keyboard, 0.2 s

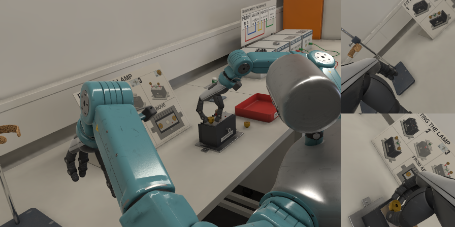R 95 494 1101, 1 100 0, -95 1 31, 24, tips 16 28 124, 24 66 125, 7 67 125. L -187 371 569, 0 100 0, 75 0 -66, 96, tips 15 12 123, 21 -106 124, 4 -106 125. Base. Camera 603, -4 39 92, 99 10 0

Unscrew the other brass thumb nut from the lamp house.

R> a1 r1 e23 x3 middle 0 0 1
